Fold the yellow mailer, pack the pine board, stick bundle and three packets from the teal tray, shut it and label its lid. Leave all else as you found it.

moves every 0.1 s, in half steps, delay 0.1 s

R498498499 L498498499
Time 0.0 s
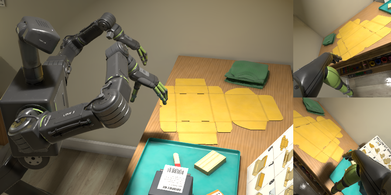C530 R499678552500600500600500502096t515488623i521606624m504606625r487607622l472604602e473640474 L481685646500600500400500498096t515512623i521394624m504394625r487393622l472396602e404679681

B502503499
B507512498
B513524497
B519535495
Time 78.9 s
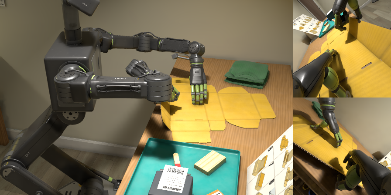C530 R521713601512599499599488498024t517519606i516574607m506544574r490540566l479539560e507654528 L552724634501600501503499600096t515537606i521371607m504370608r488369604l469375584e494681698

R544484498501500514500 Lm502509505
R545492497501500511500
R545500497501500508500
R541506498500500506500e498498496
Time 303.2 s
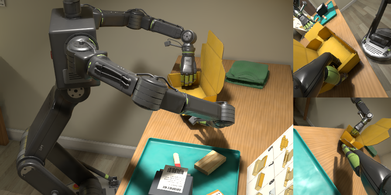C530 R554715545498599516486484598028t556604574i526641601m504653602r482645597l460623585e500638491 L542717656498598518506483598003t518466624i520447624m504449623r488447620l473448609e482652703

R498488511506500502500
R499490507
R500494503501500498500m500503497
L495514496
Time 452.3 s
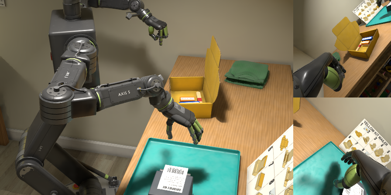C530 R526687499500600500599500488068t515506624i521589626m504589625r488590622l472591608e433631467 L515678689522597485420526554000t521456581i518452625m506457574r490460567l478462560e415634732

R468498406500504500500t499500500i500502500r500499500l500499500
R465500412500504500500i500499500m500499500
R464500416500504500500e446496514
R466500420499504502500l500499500
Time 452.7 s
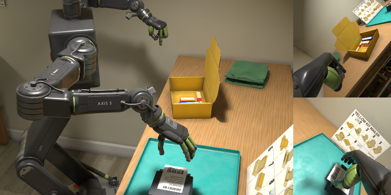C530 R517687477500600501599500485068t515505624i521588626m504588625r488589622l472590609e419629470 L515678689522597485420526554000t521456581i518452625m506457574r490460567l478462560e415633732

R468500427i500501500r500499500l500500501
R467500432500502500500t501505500i500499500m500499500
R467498437498504499500t501500500i500501500m500499500
R470500443t500505500i500498500m500498500e475506510
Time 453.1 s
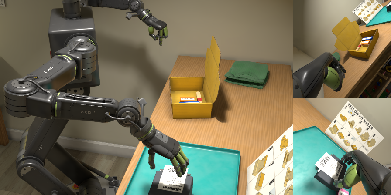C530 R510687463501600500598499483065t515508624i521588626m504588625r488588622l472590609e412628472 L515678689522597485420526554000t521456581i518452625m506457574r490460567l478462560e415633732

R475502447500502500500t500498500i500499500m500499500e483510507
R476502451m500501500e488510505
R477506456m500501500e488506505
R477516462499502502500e492508503
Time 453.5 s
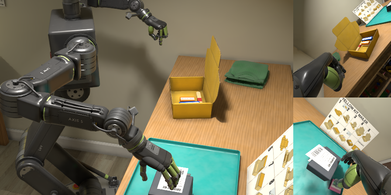C530 R505689452501600500598499482066t515506624i521587626m504588625r488588622l472590609e408630474 L515678689522597485420526554000t521456581i518452625m506457574r490460567l478462560e415634732

R478522468
R478526470
R477528472
R479528472
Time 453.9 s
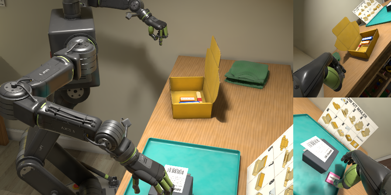C530 R499695444500600500598500481066t515506624i521587626m504588625r488588622l472590609e407633475 L515678689522597485420526554000t521456581i518452625m506457574r490460567l478462560e415633732

R481526473
R489514485
hold
R502498501
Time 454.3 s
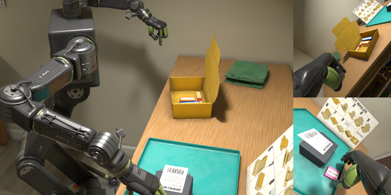C530 R497698441500600500598500481066t515506624i521587626m504588625r488588622l472590609e406634475 L515678689522597485420526554000t521456581i518452625m506457574r490460567l478462560e415633732

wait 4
R502498504
hold
hold
hold
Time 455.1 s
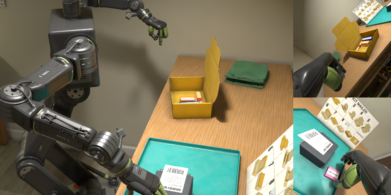C530 R497698442500600500598500481066t515506624i521587626m504588625r488588622l472590609e406634475 L515678689522597485420526554000t521456581i518452625m506457574r490460567l478462560e415633732

R499512502t500503500m500499500r500499500l500499500
R499528502t500508500i500498500m500498500r500498500l500498500
R502542504t500502500i500500499m500499500
R502550504t500506500i500497500m500497500r500498500l500499500
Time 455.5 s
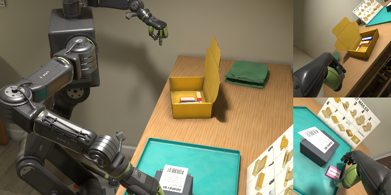C530 R497706442500600500598500481060t515511624i521586625m504586625r488586622l472588609e407636475 L515678689522597485420526554000t521456581i518452625m506457574r490460567l478462560e415633732

R503554503t500498500i500499500m500498500
R502552501t500499500m500499500l500499500
R502544501t500497500m500499500r500499500
R502532501
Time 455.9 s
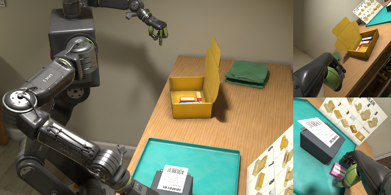C530 R497717442500600500598500481060t515510624i521585626m504585625r488585622l473587609e410639473 L515678689522597486420526554000t521456581i518452625m506457574r490460567l478462560e415633732

R502516501
hold
hold
Rt500506500i500494500m500494500r500494500l500493500
Rt500512500i500488500m500488500r500488500l500487500
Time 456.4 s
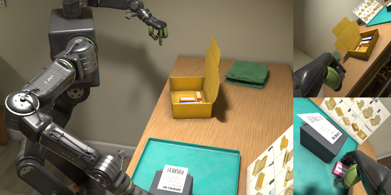C530 R497718442500600500598500481058t515510624i521584626m504583625r488584622l473585609e410640473 L515678689522597486420526554000t521456581i518452625m506457574r490460567l478462560e415633732

Ri500488500m500488500r500488500l500488500
Rt500501500i500499500m500499500r500494500l500496500
Rt500505499i500498499m500499499r500495500l500497500
Rt501510498i500496499m500498499
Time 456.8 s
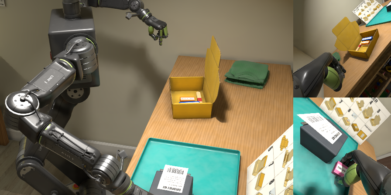C530 R497718442500600500598500481042t515518625i521575626m504575626r488573622l473575609e410640473 L515678689522597486420526554000t521456581i518452625m506457574r490460567l478462560e415633732

Rt501514498i500493499m500496499r500498500l500498500
Rt500511498r500498499l500498500
Rt500511498i500493499m500496500r500497499l500498500
Rt500511498i500492499l500497500
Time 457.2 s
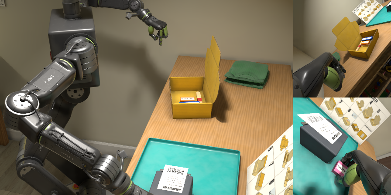C530 R497718442500600500598500481037t516521624i521574625m504573625r488572622l473572609e410640473 L515678689522597485420526554000t521456581i518452625m506457574r490460567l478462560e415633732

Rr500498500
R502494501
R502480501e492502503
R500464500e488496505
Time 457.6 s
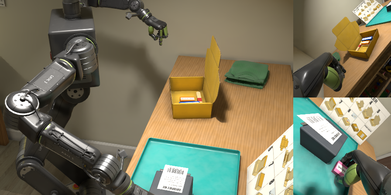C530 R497715442500600500598500481037t516521624i521573625m504573625r487571622l473570609e409640474 L515678689522597486420526554000t521456581i518452625m506457574r490460567l478462560e415634732

R499456502
R499456502
R502454501
R503450503
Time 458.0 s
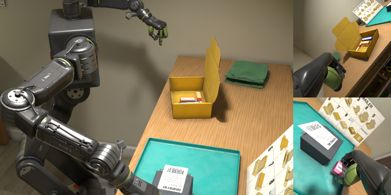C530 R497705442500600500598500481037t516521624i521573625m504573625r487571622l473570609e407637474 L515678689522597486420526554000t521456581i518452625m506457574r490460567l478462560e415633732

R506448505
R508450509
R511456515500498500500
R517464523
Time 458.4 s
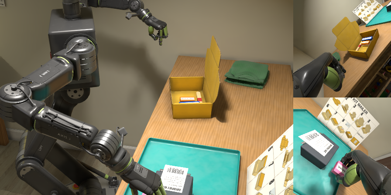C530 R499695445500600500598500482037t516521624i521573625m504573625r487571622l473570609e406633475 L515678689522597486420526554000t521456581i518452625m506457574r490460567l478462560e415633732

R527470539500498500500
R535476554500496500500t499512498r500498499
R539482565500496500500e517490493
R541488569500496500500e521492491
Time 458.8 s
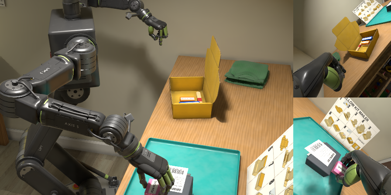C530 R506690457500600499599500484037t515521624i521573625m504573625r487571621l473570609e409629474 L515678689522597486420526554000t521456581i518452625m506457574r490460567l478462560e415634732

R538492572500496500500e522496490
R535494573501496498500
R535498575501496498500
R534502580502494501500
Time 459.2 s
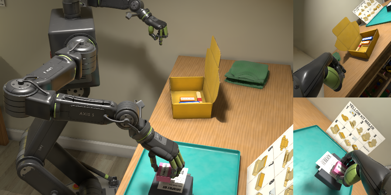C530 R513690471501600500599499487037t515521624i521573625m504573625r487571621l473570609e414628471 L515678689522597485420526554000t521456581i518452625m506457574r490460567l478462560e415633732

R535500585502494501500
R535500591500496500500e550510485
R537498595500496500500e558516484
R538496594500494500500
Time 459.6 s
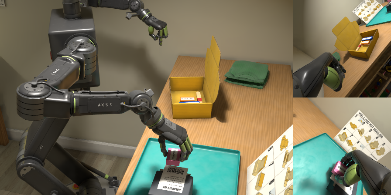C530 R521690491500600500600500491037t515521624i521573625m504573625r487571621l473570609e426630468 L515678689522597485420526554000t521456581i518452625m506457574r490460567l478462560e415633732

R537496598500494500500
R535500604500494500500
R529500607500494500500
R525498606500494500500
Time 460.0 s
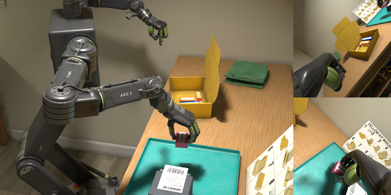C530 R529690514500600500600500495037t515521624i521573625m504573625r487571621l473570609e445632466 L515678689522597486420526554000t521456581i518452625m506457574r490460567l478462560e415633732

R524498607
R524500607501496498500
R521502605500496500500
R516502604500496500500
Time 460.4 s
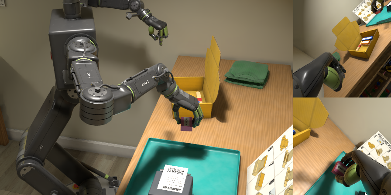C530 R534690537500600500600500498037t515521624i521573625m504573625r487571621l473570609e470635471 L515678689522597486420526554000t521456581i518452625m506457574r490460567l478462560e415633732

R515502605m500496499r501499500e614508558
R513502598500496500500
R507500562
hold
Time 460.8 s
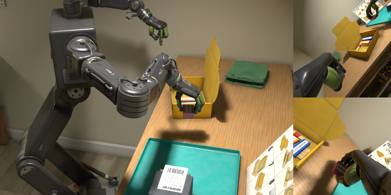C530 R538691557500600499600500501037t515521624i521573625m504572625r488572622l473570609e491637483 L516678689521597485420526554000t521456581i518452625m506457574r490460567l478462560e415633732

hold
hold
hold
hold
